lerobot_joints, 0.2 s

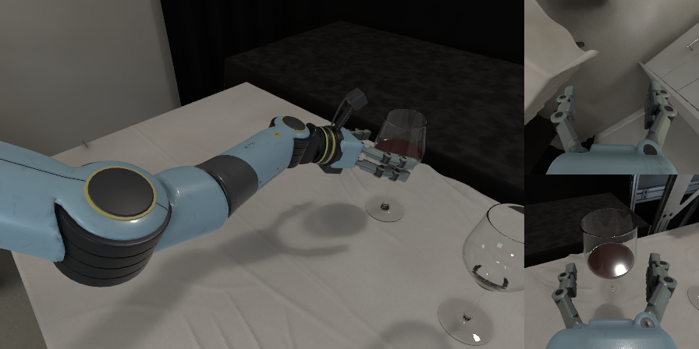R joints 4 60 62 -10 -38 -96, 429 -885 165, 42 -84 -35, -90 -45 0, 104. L joints 27 0 90 0 -115 0, 497 241 70, -2 0 -100, 0 100 0, 104. Torso joints 417. Camera -158 -711 569, 78 9 -62, 8 -100 -4
{"right_j1.pos": 4.3, "right_j2.pos": 60.1, "right_j3.pos": 61.5, "right_j4.pos": -9.7, "right_j5.pos": -37.7, "right_j6.pos": -96.3, "right_grip.pos": 100, "left_j1.pos": 26.8, "left_j2.pos": 0.0, "left_j3.pos": 90.2, "left_j4.pos": -0.1, "left_j5.pos": -115.4, "left_j6.pos": 0.0, "left_grip.pos": 100, "t1.pos": 416.6}

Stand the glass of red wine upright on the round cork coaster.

{"right_j1.pos": 16.5, "right_j2.pos": 55.2, "right_j3.pos": 47.6, "right_j4.pos": -14.1, "right_j5.pos": -29.2, "right_j6.pos": -103.2, "right_grip.pos": 100, "left_j1.pos": 26.8, "left_j2.pos": 0.0, "left_j3.pos": 90.1, "left_j4.pos": 0.0, "left_j5.pos": -115.4, "left_j6.pos": 0.0, "left_grip.pos": 100, "t1.pos": 416.6}
